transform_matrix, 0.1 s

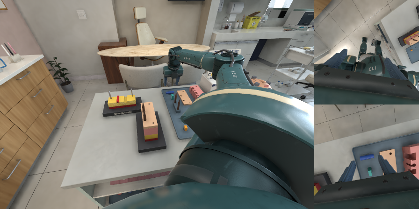R 446 -679 964, 15 -14 -98, -67 -74 0, 66. L 257 131 1387, 0 0 -100, 0 -100 0, 110. Base. Head -52 40. Camera 82 -67 1377, 47 -60 -64, -79 -62 0
right matrix: 0.724 -0.673 0.151 0.446 -0.658 -0.740 -0.143 -0.679 0.208 0.004 -0.978 0.964; gripper: 0.066
left matrix: 1.000 0.001 0.001 0.257 0.001 -1.000 -0.002 0.131 0.001 0.002 -1.000 1.387; gripper: 0.110
base: 0.000 0.000 0.000
head: -0.906 0.697

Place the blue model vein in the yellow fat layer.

right matrix: 0.723 -0.675 0.150 0.447 -0.660 -0.738 -0.141 -0.678 0.206 0.003 -0.979 0.953
left matrix: 1.000 0.001 0.001 0.257 0.001 -1.000 -0.001 0.131 0.001 0.001 -1.000 1.387
